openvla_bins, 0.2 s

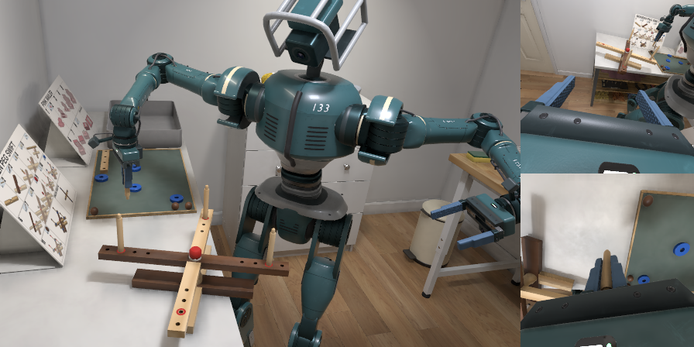R -399 26 1264, -10 89 44, -53 -42 74, 14. L 430 125 960, -95 31 2, -12 -45 88, 110. Base. Camera 796, 10 -89 -44

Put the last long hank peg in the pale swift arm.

146 140 97 128 128 128 0 128 128 128 128 128 128 255 128 128 128
